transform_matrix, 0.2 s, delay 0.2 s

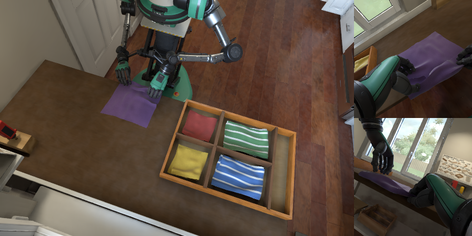R 428 -74 745, 66 49 -57, 60 12 80, 0, tips 14 34 126, 22 47 125, 3 51 127, -13 49 123, -27 49 109. L 454 81 778, 1 -23 -97, -99 12 -3, 38, tips 15 -20 124, 21 -74 125, 4 -73 125, -12 -74 122, -28 -76 109. Base. Camera 1098 355 1764, -47 -8 -88, -30 95 7
right matrix: -0.452 0.595 0.664 0.428 0.867 0.116 0.485 -0.074 0.212 0.795 -0.568 0.745; gripper: 0.000; thumb: 0.014 0.034 0.126; index: 0.022 0.047 0.125; middle: 0.003 0.051 0.127; ring: -0.013 0.049 0.123; little: -0.027 0.049 0.109
left matrix: -0.120 -0.993 0.005 0.454 -0.966 0.116 -0.231 0.081 0.228 -0.033 -0.973 0.778; gripper: 0.038; thumb: 0.015 -0.020 0.124; index: 0.021 -0.074 0.125; middle: 0.004 -0.073 0.125; ring: -0.012 -0.074 0.122; little: -0.028 -0.076 0.109
base: 0.000 0.000 0.000

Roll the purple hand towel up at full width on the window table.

right matrix: -0.449 0.600 0.662 0.429 0.867 0.115 0.484 -0.075 0.214 0.792 -0.572 0.743; thumb: 0.016 0.049 0.122; index: 0.021 0.042 0.123; middle: 0.004 0.044 0.123; ring: -0.012 0.048 0.122; little: -0.027 0.050 0.109
left matrix: -0.132 -0.975 0.178 0.444 -0.991 0.126 -0.047 0.081 0.024 -0.182 -0.983 0.772; gripper: 0.030; thumb: 0.015 -0.024 0.124; index: 0.021 -0.069 0.125; middle: 0.004 -0.069 0.125; ring: -0.012 -0.070 0.122; little: -0.028 -0.072 0.109
